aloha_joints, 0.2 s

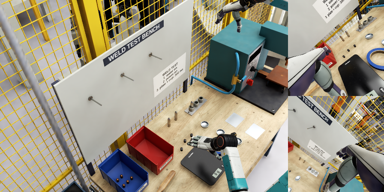R joints 124 31 -90 72 -92 87 -138, 601 -142 1597, 0 0 -100, 100 0 0, 93, tips 15 -10 122, 21 103 119, 4 105 123, -13 105 119, -28 101 98. L joints 10 38 -29 121 15 -78 41, 445 187 1078, 0 0 -100, -100 0 0, 93, tips 14 37 105, 21 -130 99, 4 -132 103, -13 -133 99, -32 -124 77. Torso joints 679. Camera 63 929 2334, 51 -47 -72, -73 -68 -7
[0.182, 0.665, -0.513, 2.106, 0.270, -1.361, 0.724, 1.00, 0.014, 0.037, 0.105, 0.021, -0.130, 0.099, 0.004, -0.132, 0.103, -0.013, -0.133, 0.099, -0.032, -0.124, 0.077, 2.159, 0.534, -1.578, 1.259, -1.609, 1.521, -2.414, 1.00, 0.015, -0.010, 0.122, 0.021, 0.103, 0.119, 0.004, 0.105, 0.123, -0.013, 0.105, 0.119, -0.028, 0.101, 0.098, 0.679]

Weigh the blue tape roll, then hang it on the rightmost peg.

[0.204, 0.545, -0.601, 2.052, 0.147, -1.379, 0.750, 1.00, 0.015, 0.037, 0.105, 0.021, -0.131, 0.099, 0.004, -0.132, 0.103, -0.013, -0.132, 0.100, -0.032, -0.124, 0.077, 2.158, 0.534, -1.578, 1.259, -1.608, 1.520, -2.414, 1.00, 0.015, -0.010, 0.122, 0.021, 0.103, 0.119, 0.004, 0.105, 0.123, -0.013, 0.105, 0.119, -0.028, 0.101, 0.098, 0.679]
